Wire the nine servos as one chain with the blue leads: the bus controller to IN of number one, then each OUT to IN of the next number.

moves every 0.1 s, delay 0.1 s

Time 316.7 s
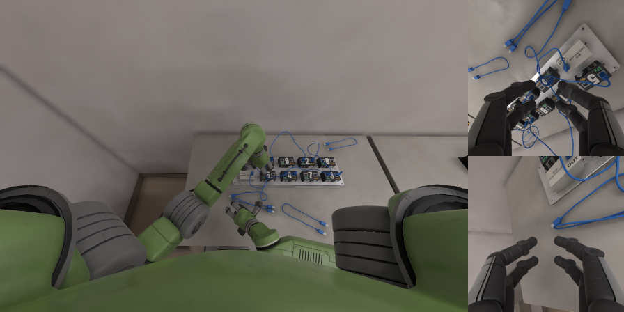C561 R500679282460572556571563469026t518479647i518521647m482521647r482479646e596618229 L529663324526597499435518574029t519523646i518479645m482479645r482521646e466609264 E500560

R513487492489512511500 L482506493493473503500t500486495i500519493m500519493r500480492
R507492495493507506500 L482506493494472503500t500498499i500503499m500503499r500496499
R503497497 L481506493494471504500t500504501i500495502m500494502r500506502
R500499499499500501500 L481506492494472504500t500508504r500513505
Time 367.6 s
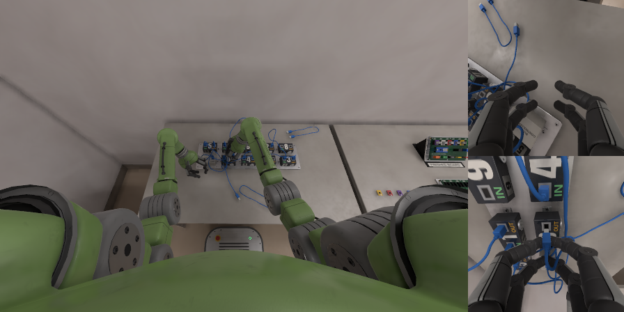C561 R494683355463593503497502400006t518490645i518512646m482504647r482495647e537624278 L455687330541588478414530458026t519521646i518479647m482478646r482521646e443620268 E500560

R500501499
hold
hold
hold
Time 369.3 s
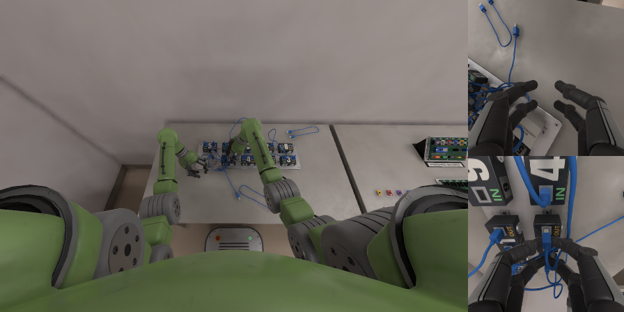C561 R494686355463593501499500400006t518490645i518512646m482504647r482495647e537624280 L455687330541588478414530458026t519521646i518479647m482478646r482521646e443620268 E500560

R499503499
R500504499
R501506499
R501508498
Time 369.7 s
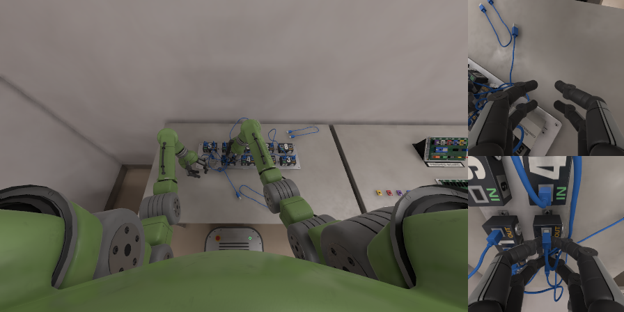C561 R493687355463593501499501400006t518490645i518512645m482504647r482495647e537625280 L455687330541588478414530458026t519521646i518479647m482478646r482521646e443620269 E500560

R501510498
R500510498
R500512498
R500512497
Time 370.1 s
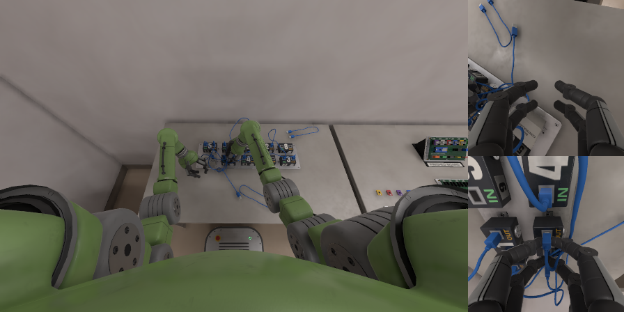C561 R493689356463593502499501400006t518491645i518512645m482504647r482495647e537625281 L455687331541588478414530458026t519521646i518479647m482478646r482521646e443620269 E500560

R500510498
R500510498
R500509497 L500500500
R501506497
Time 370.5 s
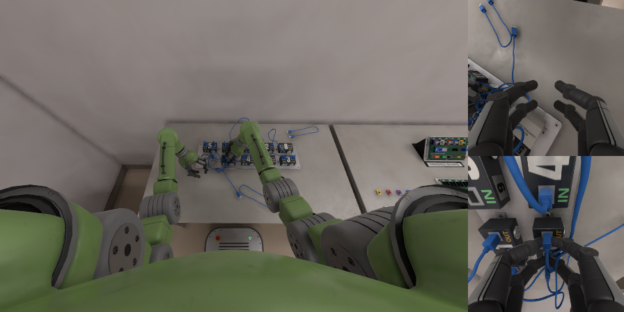C561 R493690357463593502499501400005t518491645i518513645m482504647r482495647e536625282 L455687331541588478414530458026t519521646i518479647m482478646r482521646e443620270 E500560

R501503498
R501500498
R502498498
hold
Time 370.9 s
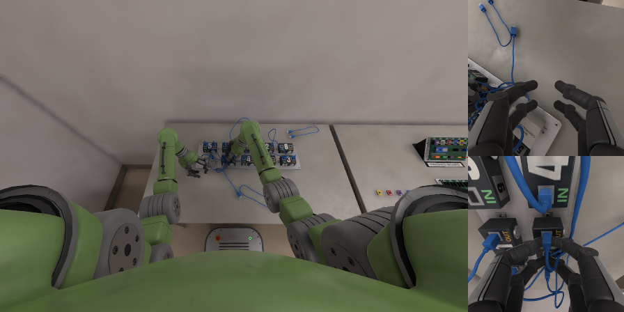C561 R493690355463593501499501400006t518491645i518513645m482504647r482495647e537625280 L455687330542588478414530458026t519521646i518479647m482478646r482521646e443620269 E500560

R501498498
hold
hold
hold
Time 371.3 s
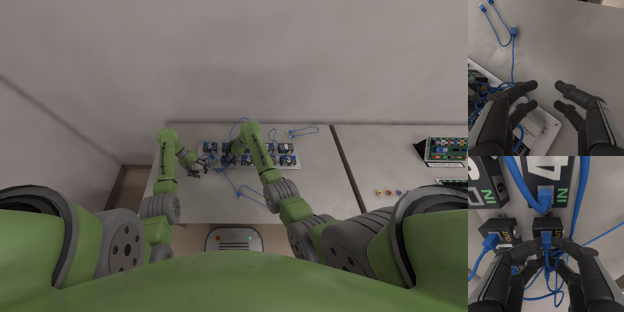C561 R494690355463593501499501400006t518491645i518512645m482504647r482495647e537625279 L455687330542588478414530458026t519521646i518479647m482478646r482521646e443620268 E500560

Rt500528483i500460474m500458466r500542467
Rt500520489i500469483m500469478r500531478
Rt500503498i500490496m500494494r500506494
Rt500490501i500506501m500514499r500486499
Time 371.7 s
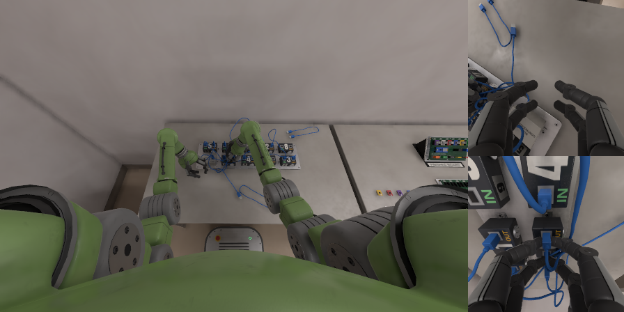C561 R493690355463593501499501400006t518490645i518513645m482505647r482495647e537625279 L455687330542588478414530458026t519521646i518479647m482478646r482521646e443620268 E500560

R501499499t500489501i500509501m500517500r500484500
Rt500489501i500510501m500519501r500486502
Rt500495501i500506501m500515501
Rt500499500i500502500
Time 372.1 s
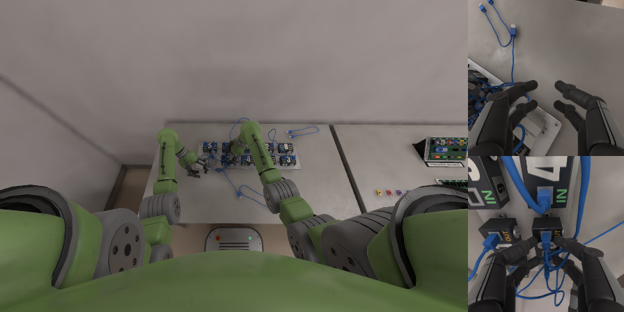C561 R494689355463593501499501400026t518478646i518521646m482521646r482481646e537625280 L455687330541588478414530458026t519521646i518479647m482478646r482521646e443620268 E500560

R500498498t500498500i500503500m500507500r500495500
R499488495t500492500i500509500m500506500r500490500
R499477493t500487500i500514500m500509500r500485500
R502466493t500484500i500517500m500513500r500481500
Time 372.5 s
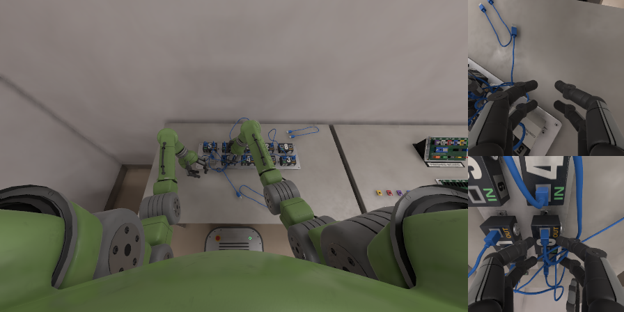C561 R493686354463593501499501400037t518473647i518526647m482530646r482475647e537625279 L455687330542588478414530458026t519521646i518479647m482478646r482521646e443620268 E500560

R505458495t500483500i500518500m500516500r500479500
R507455497t500487500i500516500m500513500r500485500
R508457498t500492500i500509500r500492500
R508465499
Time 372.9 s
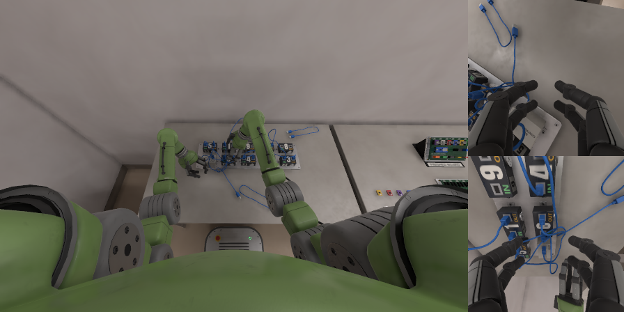C561 R495668353463593502498501400076t518454647i518546647m482546647r482453647e538622277 L455687330542588478414530458026t519521646i518479647m482478646r482521646e443620269 E500560

R506474500
R503486499
hold
hold
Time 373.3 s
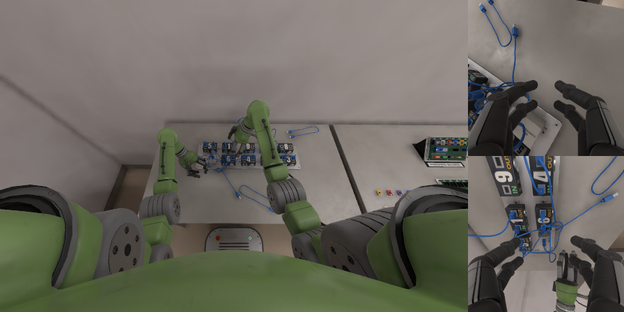C561 R497659352463593501498501400079t518452647i518548647m482547646r482452647e538618278 L455687330542588478414530458026t519521646i518479647m482478646r482521646e443620268 E500560

hold
R501498498498504499500t500506500i500495500m500494500r500505500
R501497496496510499500t500512500i500489500m500488500r500511500
R501495493493517499500t500512500i500488500m500488500r500512500
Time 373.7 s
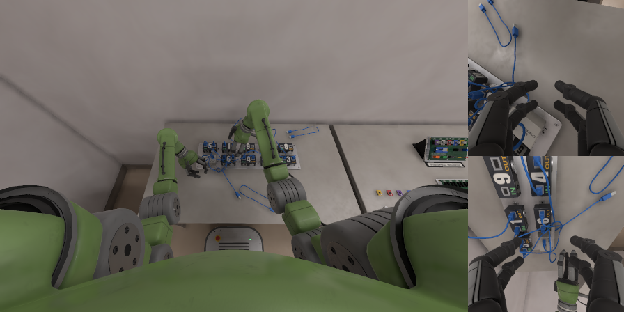C561 R497659352463593501494499400074t518455647i518546647m482545646r482454647e538618278 L455687330541588478414530458026t519521646i518479647m482478646r482521646e443620268 E500560

R502493491490523499500t500511500i500488500m500488500r500512500
R503494489489526499500t500512500i500488500m500488500r500512500
R503495489489526498500t500512500i500488500m500488500r500512500
R503497488489526498500t500505500i500495500m500496500r500505500
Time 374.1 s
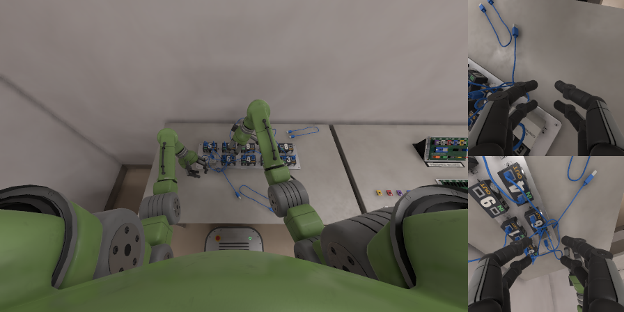C561 R498657348465594500460485409044t518471647i518531647m482530647r482469647e538616276 L455687330542588478414530458026t519521646i518479647m482478646r482521646e443620268 E500560

R504499487489526498500t500509497i500486496m500487496r500514496
R504501487490526498500t500503500i500498500m500498500r500503500
R505502487490526498500t500504499i500494499m500495499r500506499
R505502486490526498500t500513496i500483494m500483495r500517494
